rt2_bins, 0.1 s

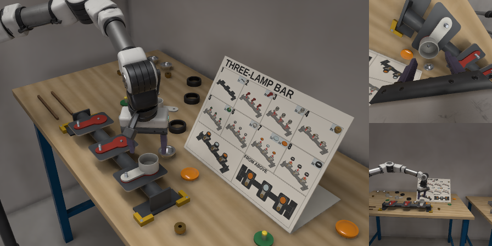R 469 -557 118, 11 14 -98, -76 65 0, 70. Base. Camera 67 -1261 711, 50 68 -54, 80 -60 -1

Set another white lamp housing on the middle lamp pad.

0 136 139 133 126 129 136 88 128 128 128
